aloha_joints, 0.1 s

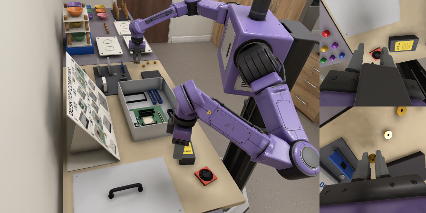R joints 86 52 73 81 -65 -83 -46, 557 -331 55, 0 0 -100, -99 -16 0, 16. L joints 138 130 51 140 -50 -146 71, 280 420 170, 0 0 -100, -7 -100 0, 40. Torso joints 785. Base. Camera 328 928 740, 4 -78 -62, -99 -11 8
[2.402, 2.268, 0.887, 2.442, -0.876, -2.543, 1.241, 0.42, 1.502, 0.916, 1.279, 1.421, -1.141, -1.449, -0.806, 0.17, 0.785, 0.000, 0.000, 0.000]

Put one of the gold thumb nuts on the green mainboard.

[2.402, 2.269, 0.886, 2.442, -0.876, -2.543, 1.240, 0.42, 1.524, 0.927, 1.279, 1.444, -1.129, -1.472, -0.788, 0.00, 0.785, 0.000, 0.000, 0.000]
